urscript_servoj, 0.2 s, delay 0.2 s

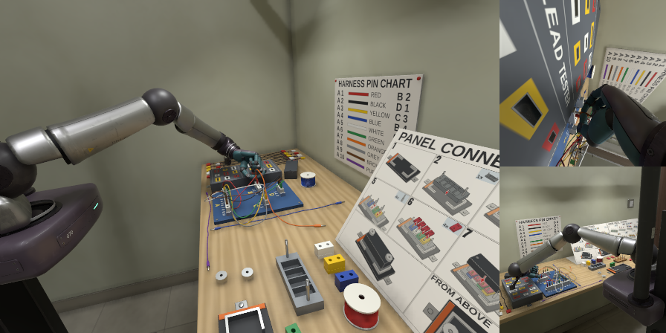R joints -33 79 33 50 -96 91 59, 608 292 53, 0 -82 -57, 100 0 1, 0, tips 17 41 105, 18 57 109, 6 45 63, -10 43 56, -22 42 51. Torso joints 663. Base. Camera 481 -495 405, 13 93 -35, 98 -18 -12
servoj([-0.5742, 1.3807, 0.5674, 0.8724, -1.6674, 1.5843, 1.0260])
rq_move(255)
set_thumb([0.017, 0.041, 0.105])
set_index([0.018, 0.057, 0.109])
set_middle([0.006, 0.045, 0.063])
set_ring([-0.010, 0.043, 0.056])
set_little([-0.022, 0.042, 0.051])
set_torso([0.663])
set_base([0.000, 0.000, 0.0000])

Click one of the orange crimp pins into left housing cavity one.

servoj([-0.5815, 1.3902, 0.5660, 0.8633, -1.6647, 1.5843, 1.0263])
rq_move(254)
set_thumb([0.020, 0.056, 0.095])
set_index([0.022, 0.039, 0.096])
set_little([-0.021, 0.042, 0.051])
set_base([0.000, 0.000, -0.0003])
